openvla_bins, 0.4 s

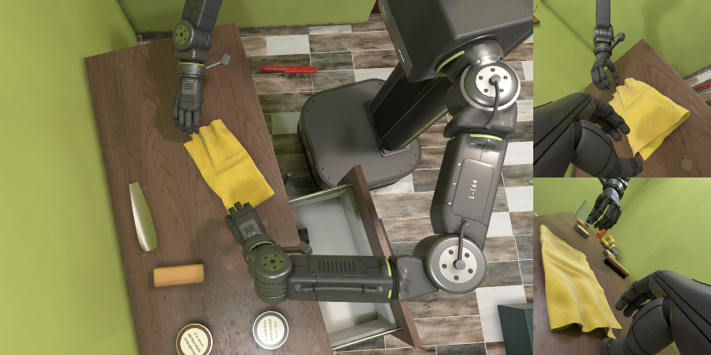R -173 -133 937, -5 66 75, -7 75 -66, 35, tips 13 15 104, 18 63 105, 3 63 105, -11 63 102, -23 65 92. L -36 95 831, -8 9 99, 45 89 -4, 30, tips 13 -18 105, 18 -61 106, 3 -61 105, -11 -61 102, -23 -63 92. Camera 1719, 1 -22 -98

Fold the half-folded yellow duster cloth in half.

128 129 130 128 122 103 110 128 128 128 128 128 128 128 128 128 128 128 128 128 128 128 128 128 128 128 128 128 95 128 128 128 128 128 128 128 128 128 128 128 128 128 128 128
